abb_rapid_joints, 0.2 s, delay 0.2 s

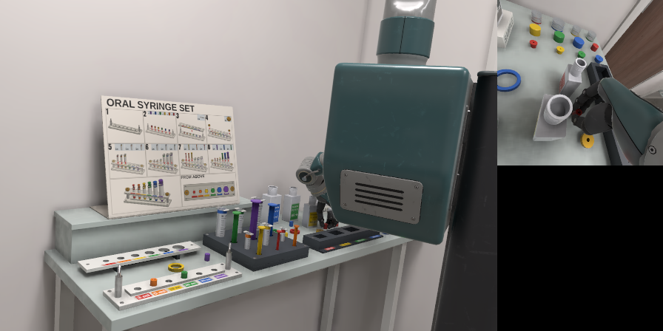R joints 85 75 -122 62 -110 73 -42, 375 -706 25, 12 -12 -98, -73 -68 -1, 6, tips 15 36 124, 23 56 125, 6 58 125, -10 41 65, -21 39 58. Torso joints 755. Base. Camera -87 645 411, 50 -85 -15, -85 -52 10
MoveAbsJ [85.1,75.3,-122.0,61.7,-110.0,73.0,-41.6], vmax, fine, tool0;
g_MoveTo 5.8;
Set_thumb [15.0,36.0,124.0];
Set_index [23.5,55.7,125.2];
Set_middle [6.5,58.0,125.0];
Set_ring [-9.6,40.6,64.9];
Set_little [-21.4,39.1,58.3];
Set_torso [754.8];
Set_base [0.0,0.0,0.0];

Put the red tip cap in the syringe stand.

MoveAbsJ [96.0,83.2,-117.1,73.1,-118.2,85.7,-45.5], vmax, fine, tool0;
g_MoveTo 0.0;
Set_thumb [16.0,45.8,120.6];
Set_index [22.6,49.6,123.1];
Set_middle [6.1,53.1,122.4];
Set_ring [-9.6,40.5,60.7];
Set_little [-20.8,39.4,54.4];
Set_base [0.0,-0.1,0.0];
